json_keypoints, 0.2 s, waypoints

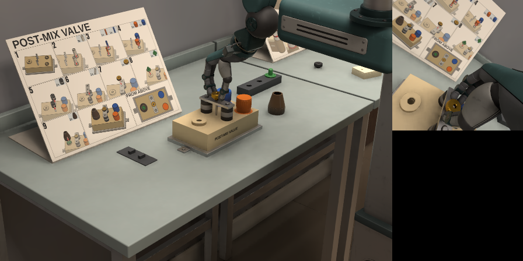R 455 29 116, 2 8 -100, 100 -9 1, 25, tips 16 27 124, 22 65 124, 4 67 125. Base. Camera -622 1070 731, 67 -60 -43, -67 -75 1
{"arm": {"points": [453.2, 18.5, 236.0, 432.9, 30.7, 116.3, 477.3, 26.7, 116.6], "thumb": [15.7, 26.7, 124.4], "index": [21.5, 65.0, 124.5], "middle": [3.6, 67.5, 125.1]}, "base": [0.0, 0.0, 0.000]}

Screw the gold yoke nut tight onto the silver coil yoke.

{"arm": {"points": [448.0, 29.1, 236.7, 425.4, 28.4, 116.7, 470.2, 29.8, 116.6], "thumb": [15.2, 26.6, 124.5], "index": [21.4, 64.3, 125.1], "middle": [3.6, 67.2, 125.0]}}
